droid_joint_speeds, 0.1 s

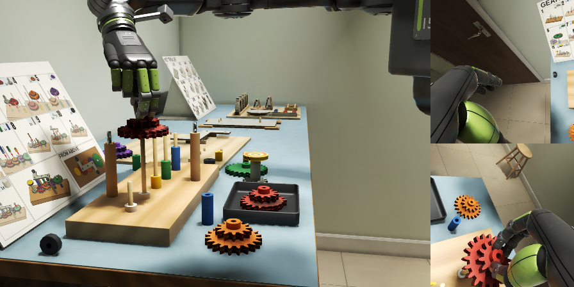R joints 90 50 -94 72 128 -78 -82, 511 -260 1008, 0 0 -100, -14 99 0, 14, tips 15 34 123, 23 64 125, 6 62 124, -10 43 56, -22 42 51. L joints 108 5 -63 95 71 -116 81, 424 -45 1273, 0 0 -100, -100 0 0, 96, tips 15 12 123, 21 -106 124, 4 -106 125, -13 -107 122, -28 -104 102. Torso joints 472. Base. Camera 665 493 1108, -35 -91 -20, -93 36 0

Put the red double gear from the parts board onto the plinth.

[-0.01, 0.02, 0.01, -0.01, 0.00, -0.02, -0.03, 1.00, 0.000, 0.000, 0.000, 0.000, 0.000, 0.000, 0.000, 0.000, 0.000, 0.000, 0.000, 0.000, 0.000, 0.000, 0.000, 0.00, 0.00, 0.00, 0.00, 0.00, 0.00, 0.00, 0.00, 0.000, 0.000, 0.000, 0.000, 0.000, 0.000, 0.000, 0.000, 0.000, 0.000, 0.000, 0.000, 0.000, 0.000, 0.000, 0.000, 0.000, 0.000, 0.00]
